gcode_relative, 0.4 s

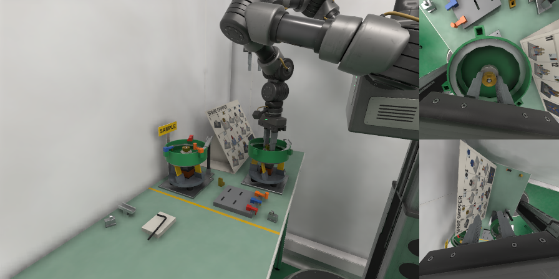R 531 -181 442, 0 0 -100, -87 -50 0, 36. L 369 47 155, 0 0 -100, 78 -62 0, 29. Base. Camera 179 844 442, 48 -82 -32, -86 -51 1

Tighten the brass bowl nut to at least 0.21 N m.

T2 G91 G1 X-0.2 Y0.1 Z-0.4 A0.0 B0.0 C0.0 S42.1
